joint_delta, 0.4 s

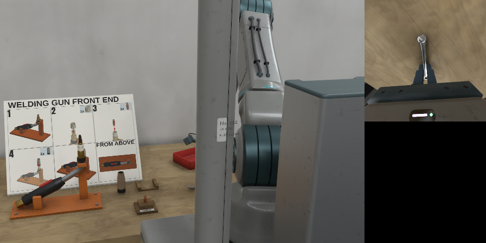R joints 17 46 11 112 -19 24 -47, 525 -67 817, 0 0 -100, 81 -58 0, 8. Torso joints 555. Base. Camera -571 330 1373, 93 -25 -28, -26 -97 1

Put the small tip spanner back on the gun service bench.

R497507497498498494503492 B500500500
